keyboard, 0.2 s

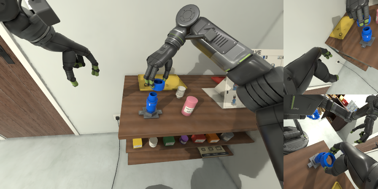R 72 195 333, 0 100 0, -84 0 -54, 48, tips 15 15 124, 23 78 125, 6 76 125, -10 43 56, -22 42 51. L -192 164 301, 0 100 0, -38 0 -92, 70, tips 15 -5 125, 24 -89 126, 6 -90 125, -10 -40 66, -21 -39 59. Base. Head -8 22. Camera 1196, 2 61 79, 100 -4 0

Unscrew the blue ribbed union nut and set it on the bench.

R> d6 w7 e7 x15
